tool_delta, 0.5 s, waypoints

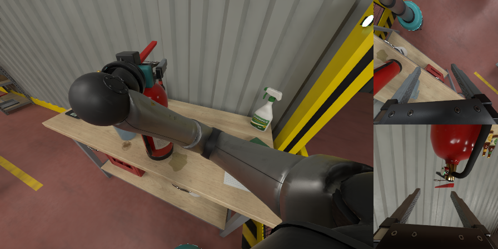R -108 103 374, 1 7 100, -100 0 1, 80. L -477 184 164, 0 100 0, -93 0 -38, 80. Camera 579, 0 67 75, 100 0 0

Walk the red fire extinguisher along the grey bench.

R504537504516500501500 L500500500
